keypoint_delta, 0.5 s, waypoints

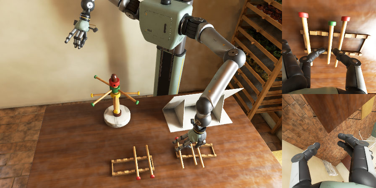R -359 633 1105, -29 87 -40, -23 -47 -85, 48, tips 0 -34 145, 23 32 146, 0 31 147, -23 102 129. L 307 976 634, 0 100 0, 100 0 5, 19, tips 0 19 144, 23 -102 129, 0 -18 146, -23 -98 133. Base. Camera 1036, 1 68 73, 100 -2 0

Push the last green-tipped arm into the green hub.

R500500500501502504499498496t500500500i500500501m500500500r500500500 L501532502503500499494500498t500500500i500500500m500500500r500495495 B500500500
